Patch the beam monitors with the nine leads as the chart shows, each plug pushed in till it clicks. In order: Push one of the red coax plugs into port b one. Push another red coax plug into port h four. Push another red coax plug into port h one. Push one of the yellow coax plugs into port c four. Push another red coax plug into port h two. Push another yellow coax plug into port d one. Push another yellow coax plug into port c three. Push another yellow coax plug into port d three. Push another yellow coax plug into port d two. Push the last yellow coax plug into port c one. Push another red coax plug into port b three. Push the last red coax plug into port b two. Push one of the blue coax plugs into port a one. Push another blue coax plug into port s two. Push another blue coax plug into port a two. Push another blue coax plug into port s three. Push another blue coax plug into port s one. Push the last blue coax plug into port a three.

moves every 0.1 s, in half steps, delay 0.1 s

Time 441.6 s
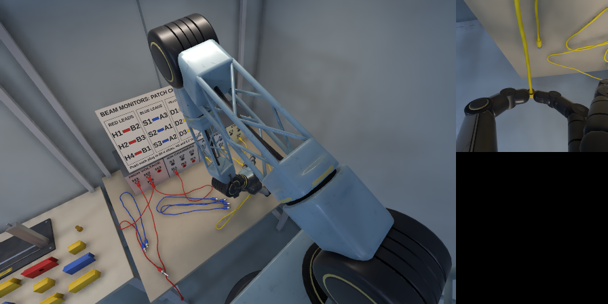C549 R542691386571551548450489586006t500483658i530624658m500512659r470626656e475541355

R463362492520506446500
R463362492518504448500
R466358492518504448500
R473356493517502452500
R480358497515502459500
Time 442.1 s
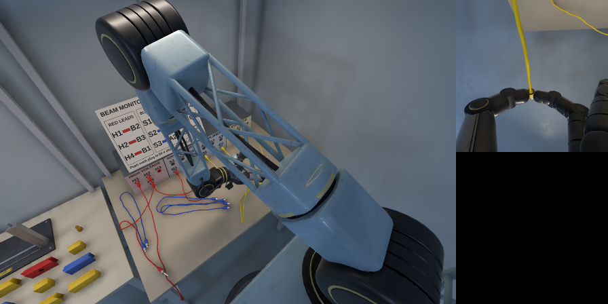C549 R533655384586511550450497586006t500483659i530624658m500512659r470626656e466532339

R492358500511502472500
R497358503507500482500
R507360504504500490500e546394447
R516368504e548396435
R518372504e558398436
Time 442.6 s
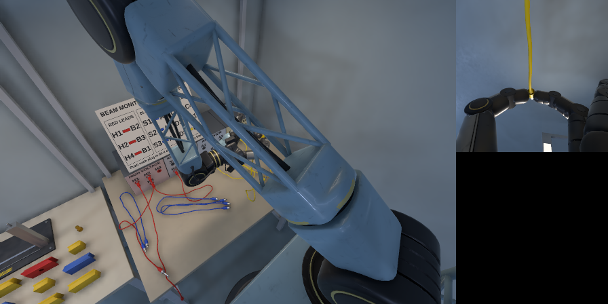C549 R533623385586498550450500586006t500483659i530624658m500512659r470626656e474508326

R516374504e569400442
R514376506e580404444
R516376507
R514374508
R514376508
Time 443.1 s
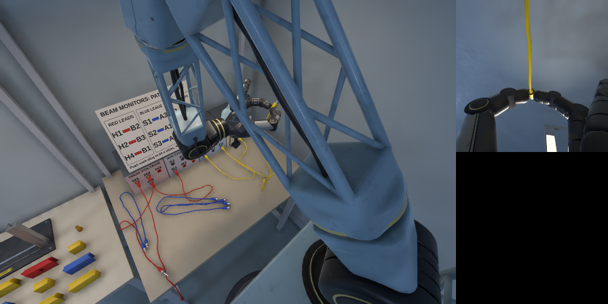C549 R537592386587497550450500587006t500483659i530624658m500512659r470626656e496484311

R514380506
R511390503
R507400501
R506412503
R503422503
